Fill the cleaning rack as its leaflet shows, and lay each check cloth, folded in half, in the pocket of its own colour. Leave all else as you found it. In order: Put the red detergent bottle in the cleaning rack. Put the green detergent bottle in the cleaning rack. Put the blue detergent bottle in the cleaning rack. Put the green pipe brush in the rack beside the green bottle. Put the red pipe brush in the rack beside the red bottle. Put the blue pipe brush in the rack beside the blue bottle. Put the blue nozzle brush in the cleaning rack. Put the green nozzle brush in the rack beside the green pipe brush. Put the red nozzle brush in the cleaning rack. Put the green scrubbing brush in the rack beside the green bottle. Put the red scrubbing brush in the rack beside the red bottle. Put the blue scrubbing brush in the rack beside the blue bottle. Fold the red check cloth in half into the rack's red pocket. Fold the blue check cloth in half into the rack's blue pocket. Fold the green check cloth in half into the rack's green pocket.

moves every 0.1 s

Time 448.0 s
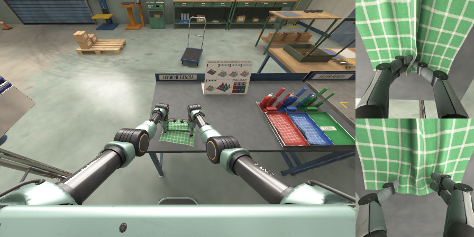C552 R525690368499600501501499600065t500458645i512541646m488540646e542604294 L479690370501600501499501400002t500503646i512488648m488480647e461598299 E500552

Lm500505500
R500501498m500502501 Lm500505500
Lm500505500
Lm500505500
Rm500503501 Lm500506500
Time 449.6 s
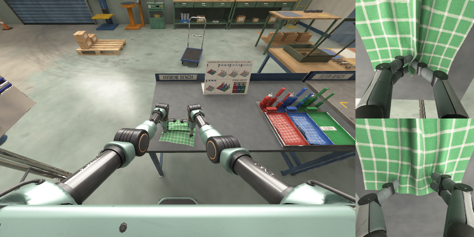C552 R525690369499600501502499600066t500458645i512541646m488541646e542603295 L479690370501600500499501400000t500502645i512488647m488488646e461598299 E500552

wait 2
R501500498
hold
R501501498
hold
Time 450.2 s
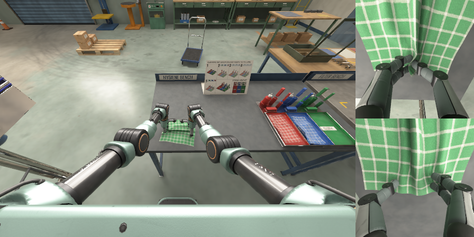C552 R525690369499600501501499600066t500457645i512541646m488541647e542603295 L479690370501600501499501400000t500502645i512488647m488488646e461598299 E500552

hold
Rt500501500
R500500498
hold
Rm500506500
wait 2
R501500498t500507500i500495500m500494500
Rm500495500
Rt500507500i500495500m500495500
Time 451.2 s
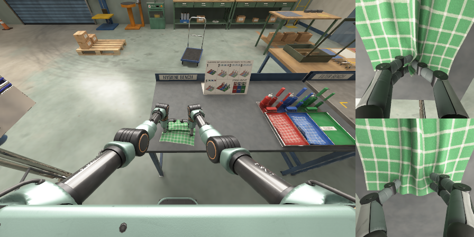C552 R525690369499600501501499600059t500462646i512538646m488540646e542603295 L479690370501600500499500400000t500502645i512488647m488488646e461598299 E500552

Rt500507500i500495500m500495500
Rt500507500m500495500
Rt500508499i500496500m500495500
Rt500508499i500496500m500495500
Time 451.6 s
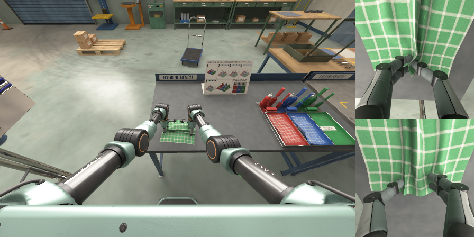C552 R525690369499600501501499600051t500468646i512534646m488538647e542603295 L479690370501600500499500400000t500502645i512488647m488488646e461598299 E500552

Rt500507499i500496500m500495500
Rt500505500i500496500m500495500
Rt500502500i500496500m500495500
Rt500500501i500496500
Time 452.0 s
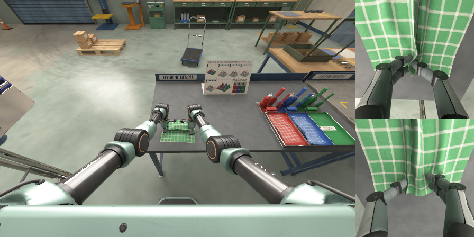C552 R525690369499600502501498600041t500475645i512529646m488537647e542603295 L479690370501600500499500400000t500502645i512488647m488488646e461598299 E500552

Ri500496500m500495500
Ri500496500m500495500
Rm500495500
Ri500497501m500497501
Rt500503501i500497501m500497501
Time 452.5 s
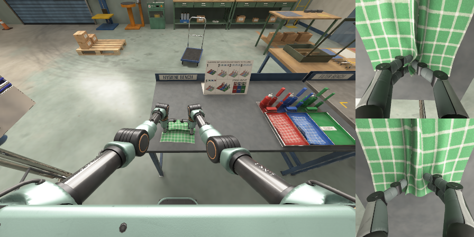C552 R525690369499600502501498600038t500475646i512525647m488535647e542603295 L479690370501600500499500400000t500502645i512488647m488488646e461598299 E500552

Rt500504501
Ri500496500m500496501
Ri500495500m500495500
Ri500495500
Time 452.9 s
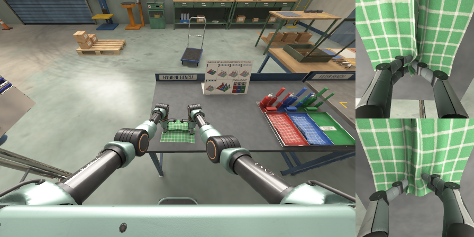C552 R525690369499600502501498600033t500477647i512521648m488534648e543603295 L479690370501600501499501400000t500502645i512488647m488488646e461598299 E500552

Ri500495500m500494500
Ri500495499
Ri500494499
Ri500494499
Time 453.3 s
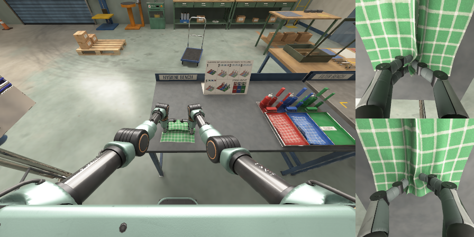C552 R525690369499600502501498600029t500478647i512515647m488534648e542603295 L479690370501600500499500400000t500502645i512488647m488488646e461598299 E500552

Rt500502500i500495499m500494500
Ri500495498
Ri500495498
Rt500502500i500495499m500494499
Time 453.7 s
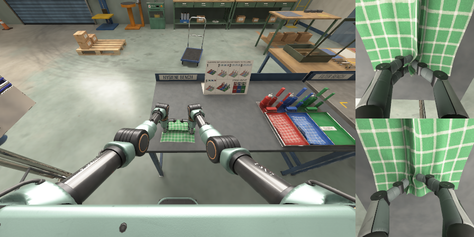C552 R525690369499600502501498600025t500479647i512509645m488533648e542603295 L479690370501600500499500400000t500502645i512488647m488488646e461598299 E500552

hold
Ri500496499
Rt500502501m500495500
Rm500495500
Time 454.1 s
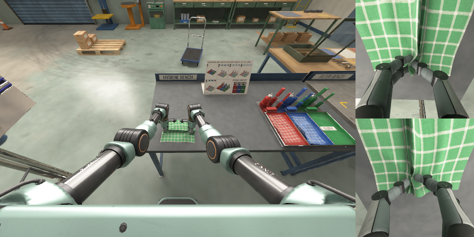C552 R525690369499600501501499600020t500481647i512506644m488530648e542603295 L479690370501600501499501400000t500502645i512488647m488488646e461598299 E500552

Rm500495500
Ri500499500m500495500
Rm500495500
Rm500495499
